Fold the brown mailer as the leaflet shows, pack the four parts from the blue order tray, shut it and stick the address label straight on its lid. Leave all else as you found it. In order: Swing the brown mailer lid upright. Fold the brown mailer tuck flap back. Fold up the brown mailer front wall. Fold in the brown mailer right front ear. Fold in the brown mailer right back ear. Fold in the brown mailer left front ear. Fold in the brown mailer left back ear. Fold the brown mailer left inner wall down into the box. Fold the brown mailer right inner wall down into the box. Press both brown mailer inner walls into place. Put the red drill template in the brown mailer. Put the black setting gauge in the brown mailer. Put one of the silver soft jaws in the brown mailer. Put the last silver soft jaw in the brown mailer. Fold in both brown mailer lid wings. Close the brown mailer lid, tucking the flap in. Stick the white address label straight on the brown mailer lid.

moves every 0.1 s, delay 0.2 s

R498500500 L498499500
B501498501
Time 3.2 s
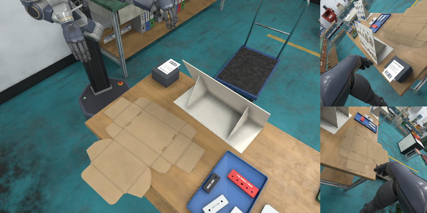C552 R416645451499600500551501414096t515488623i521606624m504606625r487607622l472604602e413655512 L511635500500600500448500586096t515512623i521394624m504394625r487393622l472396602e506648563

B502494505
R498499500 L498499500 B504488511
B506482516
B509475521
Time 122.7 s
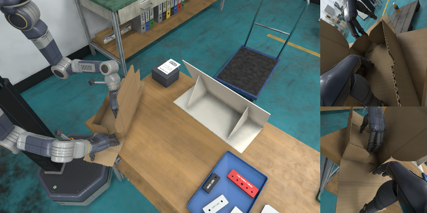C552 R442701353504600503566495575096t515488623i521595626m504606625r487606621l472604602e358676353 L455705404518598499489503599096t515511622i521400626m504394625r487393622l472399604e379675458

hold
Li501507501
Li501506501
hold
R499500503500501500500
R496500510500503500500
R494500516500504500500i500501500
R495499518500505500500 Li500507501l500498499
R496499517500504500500 Ll500497499
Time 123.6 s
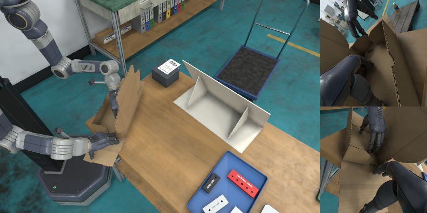C552 R440701357504600503569495572096t515488623i521595626m504606625r487606621l472604602e354676353 L455705404518598499489503599096t515511622i521400626m504394625r487393622l472399604e379675458

R498500516500503500500 Li500508502l499497498
R500500517i500505499m500501500 Li501509502
R503500518i500509498
R505500517i500509498
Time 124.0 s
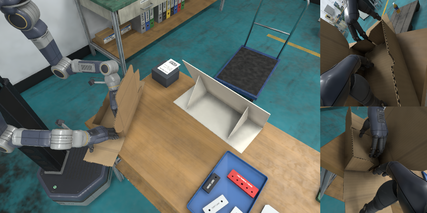C552 R440701364504600503573495568096t515488623i521597626m504605625r487606621l472604602e350676353 L455705404518598499489503599096t515511622i520400626m504394625r487393622l473398604e379675458

R503500510
Rm501502500
hold
Ll499496498
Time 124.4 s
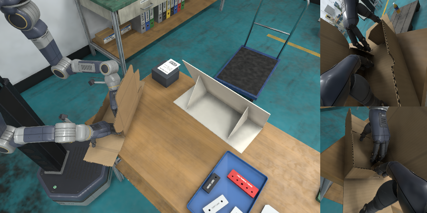C552 R441701368504600503573495568096t515488623i521606624m504606626r487606621l472604602e351676353 L455705404518598499489503599096t515511622i521400626m504394625r487393622l473399604e379675458

Rm500502500
Ll498495497
Lt501497501l498496497
hold
Rm501501499
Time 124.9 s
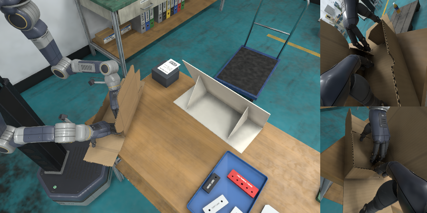C552 R441700368504600503573495568096t515488623i521606624m504607626r487606621l472604602e351676353 L455705404518598499489503599096t515511622i521400626m504394625r487393622l472395602e379675458

hold
hold
hold
hold
Rm500501500 Ll498497498
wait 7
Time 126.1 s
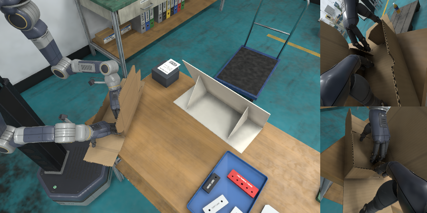C552 R441701368504600503573495568096t515488623i521606624m504607625r487606621l472604602e351676353 L455705404518598499489503599096t515511622i521401626m504394625r487393622l472395602e379675458

hold
hold
Rm499500500
hold
Lt502497500l498497497
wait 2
Rm501500500 Ll499496497
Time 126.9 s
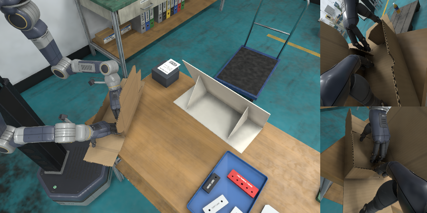C552 R441701368504600503573495569096t515488623i521606624m503606625r487606621l472604602e351676353 L455705404518598499489503599096t516511622i521400626m504394625r487393622l472395602e379675458

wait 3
Ll498496497
hold
hold
Rm500501499
hold
hold
Ll499496497
